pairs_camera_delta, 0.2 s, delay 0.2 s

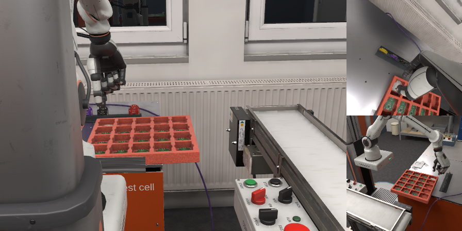R -232 -47 1291, 3 100 -6, 7 5 100, 14, tips 22 41 177, 21 92 178, 9 62 105, -14 57 93, -30 55 84. Base. Camera 1190, -2 -95 -31

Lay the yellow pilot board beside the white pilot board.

position x=-65 y=-19 z=+37 rotation rx=+11.9 ry=-4.3 rz=-0.2 grip=+1 thumb thumb_x=+0 thumb_y=-1 thumb_z=+0 index index_x=+0 index_y=+0 index_z=+0 middle middle_x=+0 middle_y=+0 middle_z=+0 ring ring_x=+0 ring_y=+0 ring_z=-1 little little_x=+0 little_y=+0 little_z=+0 | base forward=+0 left=+0 turn_left=+0.0
